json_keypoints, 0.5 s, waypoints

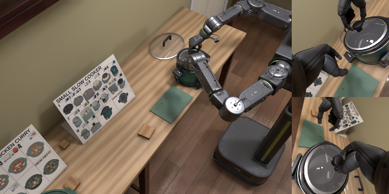R 527 187 208, 0 0 -100, 63 77 0, 19, tips 9 18 104, 13 60 105, 5 37 53, -9 35 47, -18 35 43. L 502 331 200, 0 -1 -100, -91 42 0, 22, tips 13 -15 105, 13 -63 105, 5 -36 62, -8 -34 55, -18 -33 50. Base. Camera 31 1332 1399, 36 -49 -80, -81 -59 0
{"right": {"points": [526.7, 187.1, 328.0, 514.8, 171.5, 208.0, 539.4, 201.5, 208.0], "thumb": [9.0, 17.6, 104.1], "index": [13.2, 60.5, 104.9], "middle": [5.4, 37.5, 53.2], "ring": [-8.5, 35.4, 47.1], "little": [-18.3, 35.1, 42.6]}, "left": {"points": [502.1, 331.7, 319.6, 483.0, 339.7, 199.6, 521.1, 322.1, 199.7], "thumb": [12.8, -15.1, 104.5], "index": [12.6, -62.9, 105.4], "middle": [5.4, -36.5, 62.4], "ring": [-8.4, -34.3, 55.2], "little": [-18.2, -33.0, 50.3]}, "base": [0.0, 0.0, 0.000]}

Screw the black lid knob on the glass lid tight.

{"right": {"points": [527.8, 187.1, 325.2, 520.0, 177.4, 205.2, 536.0, 195.2, 205.1], "thumb": [17.7, 41.6, 97.1], "index": [15.7, 37.7, 97.9], "middle": [5.4, 37.5, 53.1], "ring": [-8.6, 36.0, 47.0], "little": [-18.0, 35.2, 42.4]}, "left": {"points": [502.9, 331.6, 319.5, 483.7, 339.7, 199.5, 521.7, 322.1, 199.5], "thumb": [12.1, -15.0, 104.5], "index": [12.6, -63.2, 105.4], "middle": [5.4, -36.5, 62.6], "little": [-18.0, -33.0, 50.4]}, "base": [0.0, -0.2, 0.000]}
